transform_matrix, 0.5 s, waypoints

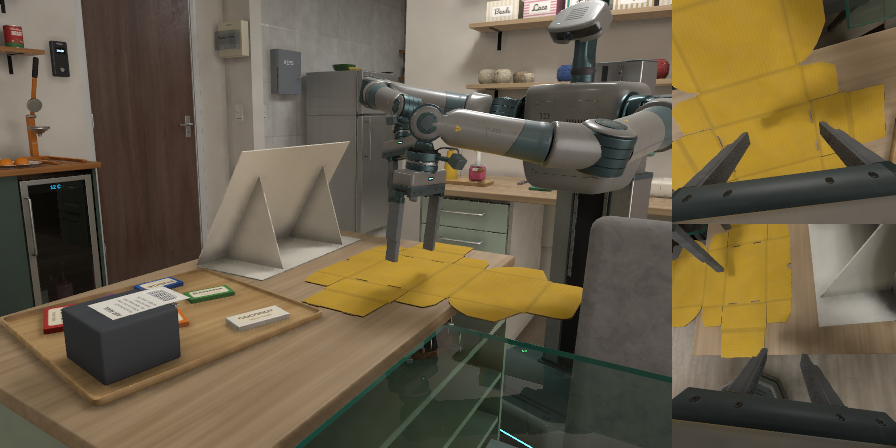R 531 -212 112, 28 26 -92, 19 -96 -21, 61. L 768 70 65, 5 -7 -100, 97 23 4, 128. Base. Camera 1507 824 345, -57 -79 -21, -81 59 0
right matrix: 0.941 0.189 0.281 0.531 0.116 -0.959 0.258 -0.212 0.318 -0.210 -0.925 0.112; gripper: 0.061
left matrix: -0.224 0.973 0.053 0.768 0.971 0.227 -0.070 0.070 -0.080 0.036 -0.996 0.065; gripper: 0.128
base: 0.000 0.000 0.000

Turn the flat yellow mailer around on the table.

right matrix: 0.993 -0.117 0.011 0.471 -0.117 -0.990 0.075 -0.264 0.002 -0.076 -0.997 0.108
left matrix: -0.351 0.937 0.002 0.757 0.937 0.351 0.001 0.062 0.001 0.002 -1.000 0.047
